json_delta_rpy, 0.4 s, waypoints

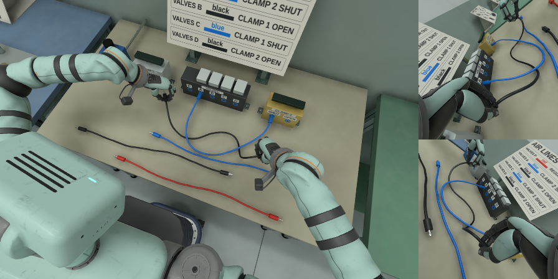R 453 -303 85, 0 -1 -100, 86 51 0, 8, tips 12 29 104, 19 50 105, 5 50 105. L 545 50 85, 0 0 -100, -60 80 0, 8, tips 12 -28 105, 20 -48 105, 7 -49 105. Base. Camera 228 -218 687, 35 12 -93, 33 -94 0

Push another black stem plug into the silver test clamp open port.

{"right": {"position": {"x": 53.4, "y": 109.6, "z": -0.7}, "rotation": {"roll": 0.3, "pitch": -0.2, "yaw": 25.5}, "grip": 0.00, "thumb": {"thumb_x": 2.6, "thumb_y": 22.2, "thumb_z": -9.2}, "index": {"index_x": -1.4, "index_y": -10.5, "index_z": -4.1}, "middle": {"middle_x": -0.4, "middle_y": -11.5, "middle_z": -5.5}}, "left": {"position": {"x": 8.4, "y": 43.6, "z": 0.2}, "rotation": {"roll": -0.1, "pitch": -0.1, "yaw": -16.9}, "grip": 0.00, "thumb": {"thumb_x": 2.4, "thumb_y": -23.5, "thumb_z": -9.4}, "index": {"index_x": -2.0, "index_y": 10.0, "index_z": -4.0}, "middle": {"middle_x": -1.8, "middle_y": 11.7, "middle_z": -5.7}}, "base": {"forward": 0.2, "left": 0.0, "turn_left": 0.0}}
